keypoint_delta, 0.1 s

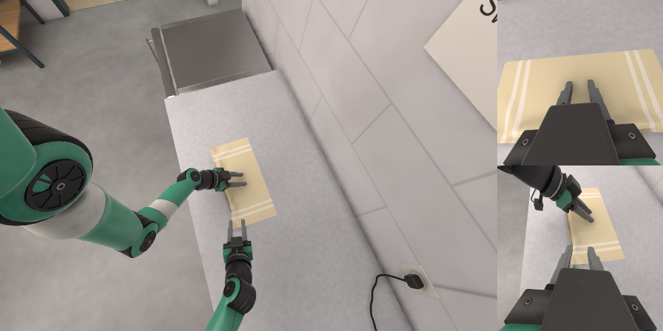R -39 742 82, -7 67 74, 99 -1 10, 30. L -27 830 267, 67 71 23, 33 0 -94, 30. Base. Head 75 68. Camera 846, 0 93 37, 100 0 0

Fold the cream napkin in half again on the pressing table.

R501500500498500500498500500 L500503500497499509503499490 B500500500
